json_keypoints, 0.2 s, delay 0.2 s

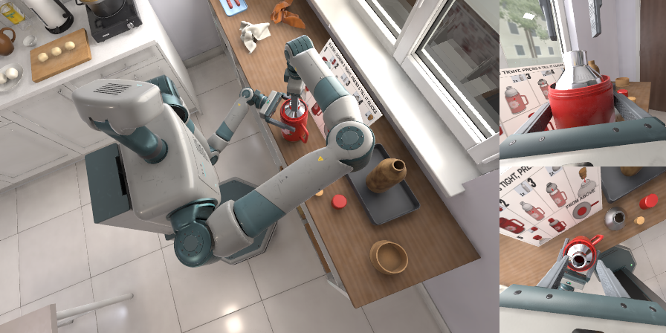R 521 168 304, 1 1 -100, -61 -80 -1, 70. L 533 164 167, 64 -77 0, -77 -64 0, 118. Base. Camera 268 -337 1174, -2 35 -94, 92 -35 -15
{"right": {"points": [520.1, 167.1, 423.7, 548.4, 203.8, 304.3, 494.0, 132.5, 303.2]}, "left": {"points": [456.6, 256.6, 166.5, 479.9, 120.1, 166.4, 586.4, 208.3, 166.6]}, "base": [0.0, 0.0, 0.000]}

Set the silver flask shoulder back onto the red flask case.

{"right": {"points": [530.2, 98.6, 420.9, 544.5, 141.6, 301.1, 517.4, 56.1, 300.7]}, "left": {"points": [456.5, 256.6, 166.6, 483.7, 123.4, 166.4, 582.3, 205.0, 166.6]}, "base": [0.0, -0.1, 0.000]}
